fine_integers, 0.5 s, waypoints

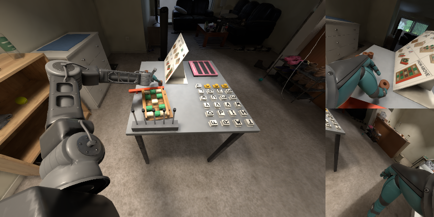R 433 -365 162, 0 0 -100, 100 0 0, 96, tips 15 -12 123, 21 106 124, 4 106 125, -13 107 122. L 492 741 64, 74 9 -66, 12 -99 1, 27, tips 15 -18 124, 15 -76 125, 7 -44 74, -10 -40 66. Base. Head 63 49. Camera 196 70 556, 30 59 -75, 89 -45 0
43292,-36521,16249,-22205,-22219,0,9600,1494,-1195,12309,2111,10564,12424,395,10618,12530,-1255,10668,12163,49165,74051,6419,-28195,-1811,-12726,2749,1482,-1763,12398,1529,-7639,12535,658,-4384,7376,-977,-4040,6613,0,0,0,11001,8504

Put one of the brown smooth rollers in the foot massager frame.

43279,-36519,16244,-22205,-22216,-1,9600,1493,-1193,12310,2112,10562,12425,393,10616,12531,-1256,10666,12164,50875,74455,2761,-28176,-1806,-12699,2730,1497,-1810,12399,1533,-7566,12533,654,-4374,7428,-979,-4039,6623,-2,2,5,10981,8505
